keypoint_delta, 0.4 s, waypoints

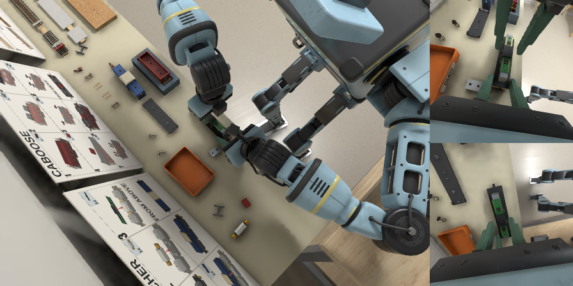R -6 825 380, 0 100 0, 74 0 67, 31. L 37 867 334, -49 69 54, 74 -1 68, 35. Camera 888, 1 94 34, 100 -1 0

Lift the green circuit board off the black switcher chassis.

R500513500499499500500500500 L500500500474499477525499524
